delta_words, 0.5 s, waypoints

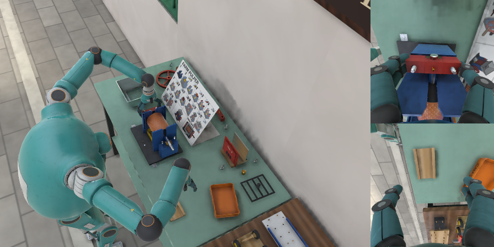R 31 1409 739, 0 100 1, 89 0 45, 123, tips 0 -70 145, 12 69 147, -12 69 147. L -145 1456 1278, 1 100 -2, 89 0 46, 94, tips 0 58 146, 12 -53 147, -12 -53 147. Base. Camera 1581, 3 77 63, 100 -4 0

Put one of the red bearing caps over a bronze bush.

R right 0 tipleft 1 close 1t500500500i500499500m500499500 L tipaway 0 open 8t500504500i500496500m500496500 B500500500
